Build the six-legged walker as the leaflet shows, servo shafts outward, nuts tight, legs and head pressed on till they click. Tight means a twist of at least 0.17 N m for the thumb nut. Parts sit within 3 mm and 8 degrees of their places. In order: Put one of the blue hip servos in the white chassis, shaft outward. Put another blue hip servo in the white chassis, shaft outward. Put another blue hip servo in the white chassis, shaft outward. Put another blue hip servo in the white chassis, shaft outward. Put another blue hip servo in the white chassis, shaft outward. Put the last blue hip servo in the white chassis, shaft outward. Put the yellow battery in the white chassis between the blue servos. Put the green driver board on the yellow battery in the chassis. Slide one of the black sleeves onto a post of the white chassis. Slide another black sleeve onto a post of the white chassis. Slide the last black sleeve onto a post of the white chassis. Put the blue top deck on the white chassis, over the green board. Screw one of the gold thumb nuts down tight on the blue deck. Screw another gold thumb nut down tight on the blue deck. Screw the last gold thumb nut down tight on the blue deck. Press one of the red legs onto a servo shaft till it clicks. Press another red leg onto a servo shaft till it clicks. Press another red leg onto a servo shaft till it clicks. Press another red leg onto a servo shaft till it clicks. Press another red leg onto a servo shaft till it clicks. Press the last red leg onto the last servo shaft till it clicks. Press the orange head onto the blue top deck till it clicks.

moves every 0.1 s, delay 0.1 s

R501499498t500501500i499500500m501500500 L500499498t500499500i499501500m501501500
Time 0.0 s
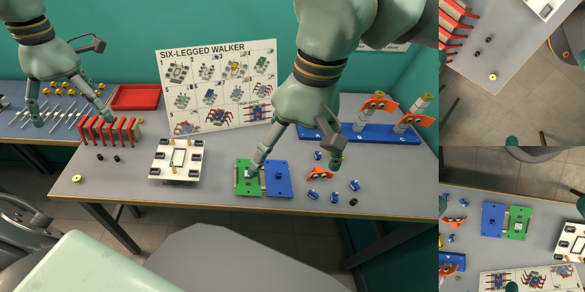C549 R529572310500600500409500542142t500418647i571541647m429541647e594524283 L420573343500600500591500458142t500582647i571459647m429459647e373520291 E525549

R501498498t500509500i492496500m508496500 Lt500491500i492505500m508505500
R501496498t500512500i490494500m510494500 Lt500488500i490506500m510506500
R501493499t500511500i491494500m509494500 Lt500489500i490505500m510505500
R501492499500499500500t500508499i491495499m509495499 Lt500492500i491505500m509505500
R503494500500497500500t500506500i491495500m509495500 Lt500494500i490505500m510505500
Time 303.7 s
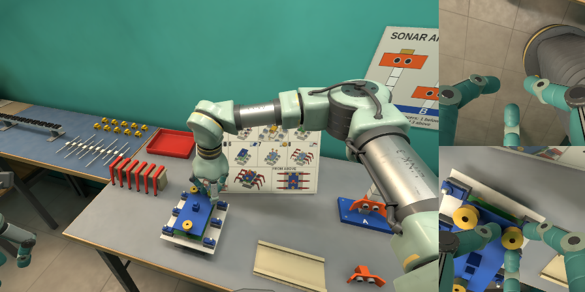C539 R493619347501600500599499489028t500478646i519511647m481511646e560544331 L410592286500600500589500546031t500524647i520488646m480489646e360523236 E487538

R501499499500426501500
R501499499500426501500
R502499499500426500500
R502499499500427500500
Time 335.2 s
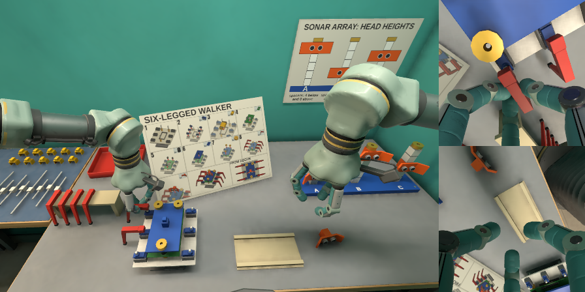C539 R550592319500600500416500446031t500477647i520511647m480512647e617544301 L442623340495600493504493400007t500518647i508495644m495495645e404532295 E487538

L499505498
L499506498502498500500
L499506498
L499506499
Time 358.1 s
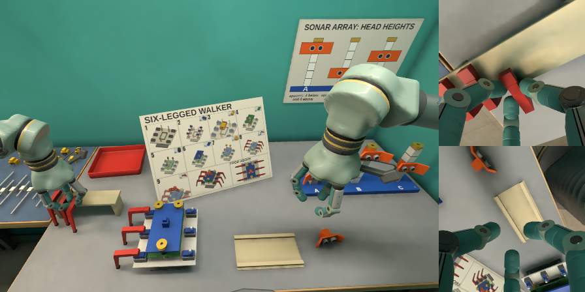C539 R550592319500600500416500446031t500477647i520511647m480512647e617544301 L391627342500600501600500504014t500518647i512492646m490494646e378541277 E487538

L500507486510500500500
hold
hold
L501502498501500500500
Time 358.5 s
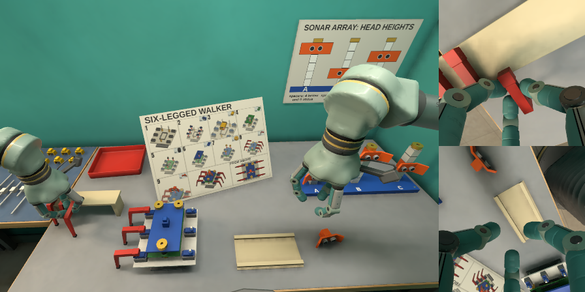C539 R550592319500600500416500446031t500477647i520511647m480512647e617544301 L391628340499600510600500504012t500518646i512493646m492494645e372541272 E487538

hold
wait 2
Lt500494498i498505498m499505500
L500500498t500490496i493508495m504508497
L500495498t500486493i488511491m509511493
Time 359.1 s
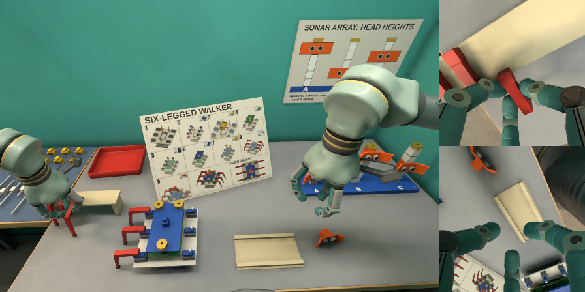C539 R550592319500600500416500446031t500477647i520511647m480512647e617544301 L391628340499599510600500504011t500517646i511493646m493494645e372541271 E487538

L501487498499499500500t500486493i490511492m509512493
L504473498500494499500t500485493i492510494m508512494
L508462499500487498500t500486493i494509495m507512494
L516457497500476497500m506512494
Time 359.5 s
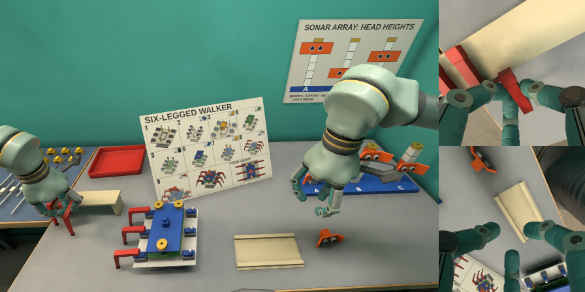C539 R550592319500600500416500446031t500477647i520511647m480512647e617544301 L392624339500600510600500508007t500517646i508495644m494495645e372537270 E487538

L521459496499469496500
L523468496499468496500
L522476497499471497500
L531479497499469496500i495508496m505512494
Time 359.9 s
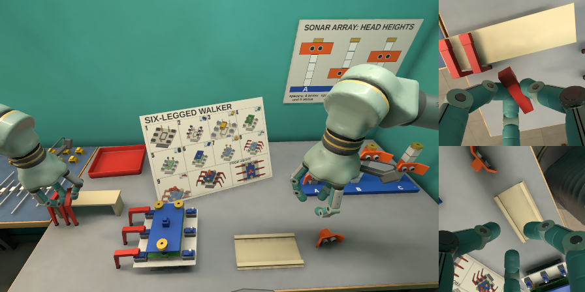C539 R550592319500600500416500446031t500477647i520511647m480512647e617544301 L398611338501600509592496539007t500518646i508495644m494495645e373532270 E487538

L544477497499465496500
L559476497498462495500e522484519
L569477498498464496500
L574480498498467496500t500485492i496508496m504513494
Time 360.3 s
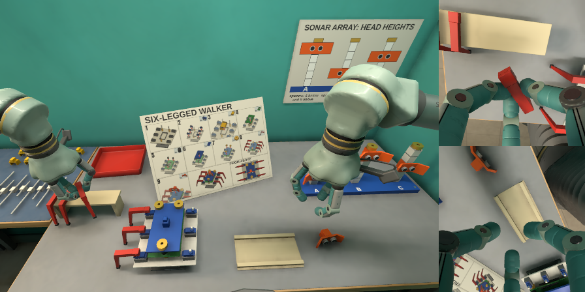C539 R550592319500600500416500446031t500477647i520511647m480512647e617544301 L413604338502600508570493571007t500518646i508495644m494495645e379526274 E487538

L576482499499470497500
L576484499499473497500
L576485499499476497500t500484492i497508497m504512495
L576486500499477497500t500486494i489506493m513508491
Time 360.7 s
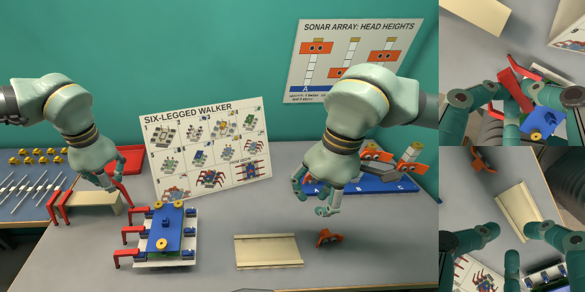C539 R550592319500600500416500446031t500477647i520511647m480512647e617544301 L437599338502600508543492590008t500518646i508496644m493496645e391522284 E487538

L576486500499478497500
L576486500499478497500
L575489499498479497500
L572502499499479497500
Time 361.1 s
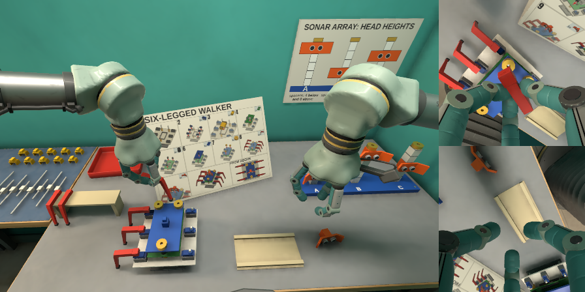C539 R550592319500600500416500446031t500477647i520511647m480512647e617544301 L462594338503600507518493598007t500517646i507495644m495494645e408520293 E487538

L566518500499481498500i491508494m511510492
L549540500499486498500
L531557499500491499500
L513563498
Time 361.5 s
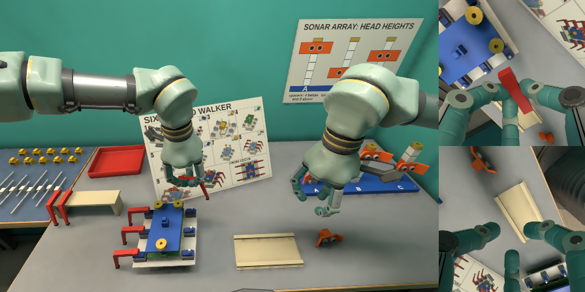C539 R549592319500600500416500446031t500477647i520511647m480512647e616544301 L483601338504600506499494600007t500517646i507495644m495495645e421527301 E487538

L504559498
L500544498
L500529498m510511492
L500514499
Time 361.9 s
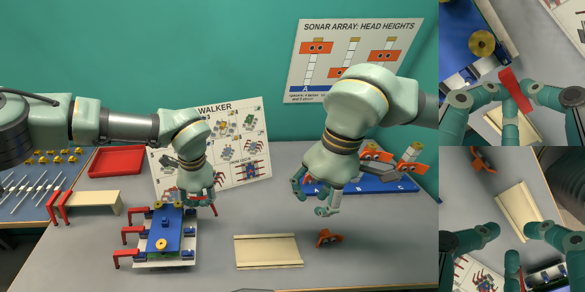C539 R549592319500600500416500446031t500477647i520511647m480512647e617544301 L485620338504600506496494600007t500517646i507495644m495495645e424538304 E487538

hold
L499501499
hold
hold
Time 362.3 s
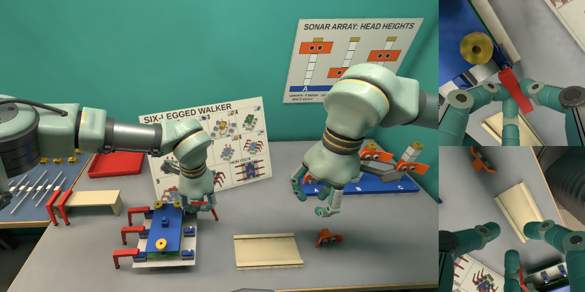C539 R549592319500600500416500446031t500477647i520511647m480512647e616544301 L485623338504600507496494600007t500518646i507495644m494495645e424540304 E487538

hold
hold
L499498498
L498498498
Li492508494m509512492
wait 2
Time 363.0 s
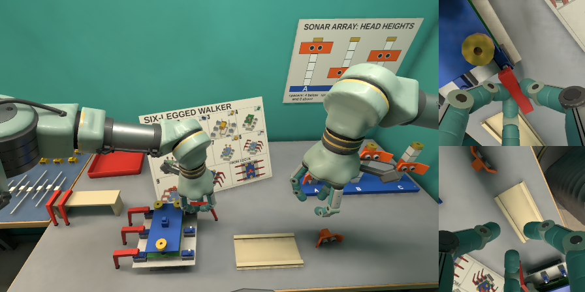C539 R549592319500600500416500446031t500477647i520511647m480512647e616544301 L485623338504600507496494600007t500518647i507495644m494495645e423539304 E487538

hold
L499500499501499500500e502498500
L499502499503498500500
L499504498505498500500
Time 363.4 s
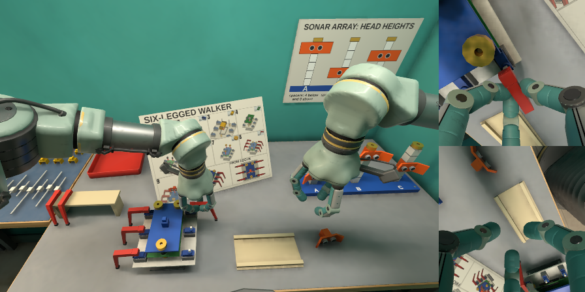C539 R549592319500600500416500446031t500477647i520511647m480512647e616544301 L485623338504600508495493600007t500518647i507495644m494495645e423539304 E487538

L499506497
L499507498503499500500
L499507498
L499506499
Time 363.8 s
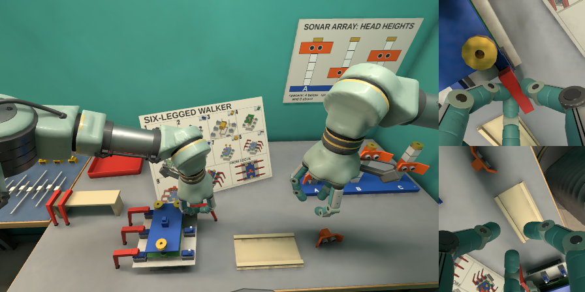C539 R549592319500600500416500446031t500477647i520511647m480512647e617544301 L484625338504599511494489599007t500518647i507495644m494495645e423540304 E487538

hold
hold
hold
Lt500490495i495505496m507507495
Lt500497499i499502499m502502499
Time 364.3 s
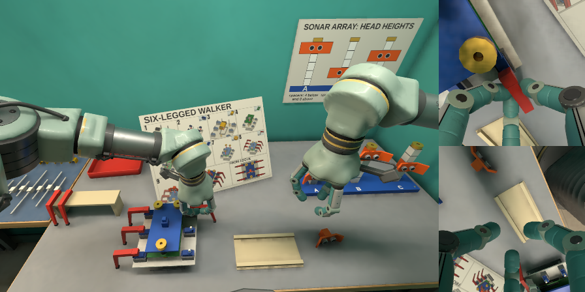C539 R549592319500600500416500446031t500477647i520511647m480512647e616544301 L484626338504599512494488599007t500518647i507495643m494495645e423540304 E487538

Lt500501500i501500500m499500500
Lt500502500i502499500m498499500
Lt500503500i503498500m497499500
Lt500503500i504498500m496498500
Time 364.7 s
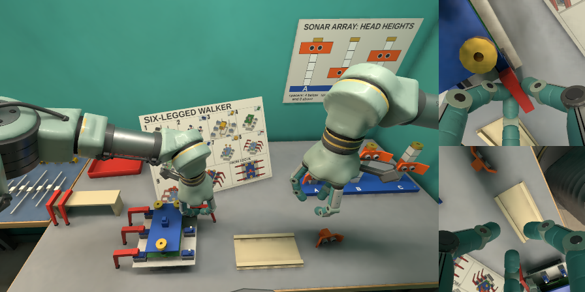C539 R549592319500600500416500446031t500477647i520511647m480512647e616544301 L484626338504599512494489599012t500521647i508494643m492494645e423540304 E487538

hold
Lt500500499i504498501m493497500
L500497498t500498499i505498502m493497501
L500492498t500498500i505497503
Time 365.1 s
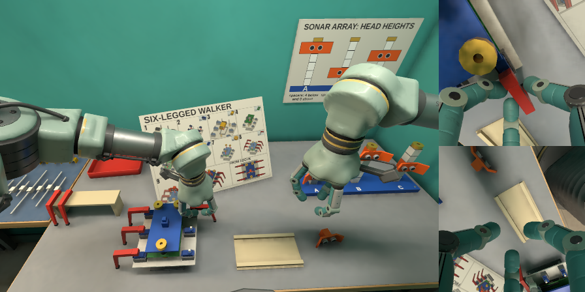C539 R549592319500600500416500446031t500477647i520511647m480512647e616544301 L484627338504599512494489599020t500522646i513492644m486491645e423540304 E487538

L500486498i505498502m496498501
L499482499m498499501
L499482499m498499501
L499487499
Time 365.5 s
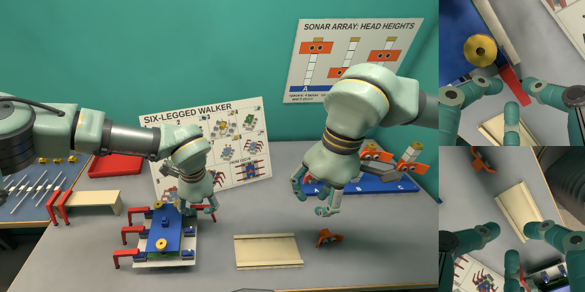C539 R549592319500600500416500446031t500477647i520511647m480512647e616544301 L485622338504599512494489599025t500521647i518490646m483490646e423537303 E487538

hold
hold
hold
L499498499500499500500t500499500
L497499500498493500500t500494500i496502500m504503500
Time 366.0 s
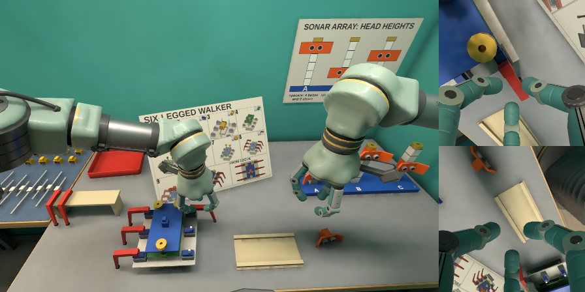C539 R549592319500600500416500446031t500477647i520511647m480512647e616544301 L485621338504599512494489599026t500521647i518490646m482489646e423536303 E487538

L494499501496486500500
L492499501495481500500t500494500
L491499502495478500500t500494500i496502500m504502500
L491499502495477500500t500494500i496502500m504502500
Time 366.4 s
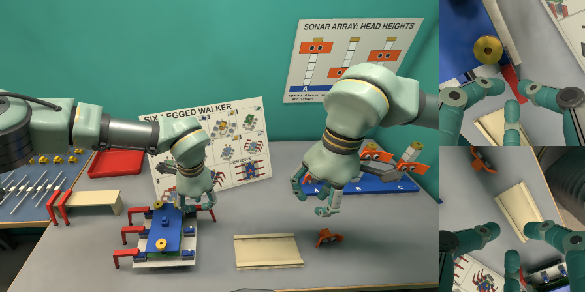C539 R549592319500600500416500446031t500477647i520511647m480512647e616544301 L483621339502600508479493597016t500514647i514492646m486492647e423537303 E487538

L491500502494477500500t500494500i496502500m504502500
L492500502495478501500t500494500i496502500m505503500
L492500501495480501500t500494500i496502500m504503500
L495502500497486501500i496503500m505503500
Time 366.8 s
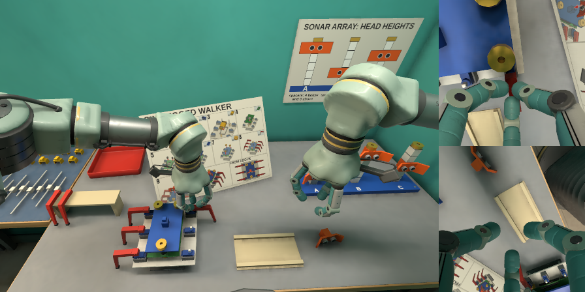C539 R549592319500600500416500446031t500477647i520511647m480512647e617544301 L480621340501600502455498589004t500507647i510494647m490494647e423538304 E487538

L496505500i496503500m505503500
L498508499i495503500m505503499
L499509498t500496498i496502498m504503497
L499512498t500492496i492505495m509506495
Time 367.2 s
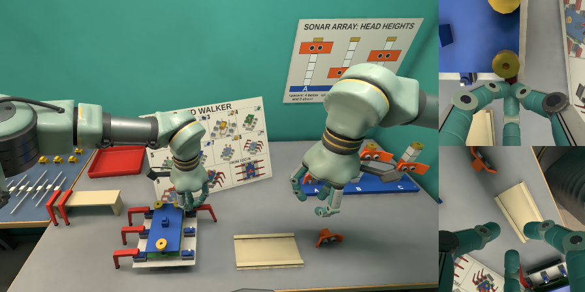C539 R549592319500600500416500446031t500477647i520511647m480512647e616544301 L479622340500600500446500584000t500506648i508495648m493496648e423539304 E487538

L499515499t500488493i486508491m514508491
Lt500485491i483511488m518511488
L499513498t500486492
Lt500485492i484510489
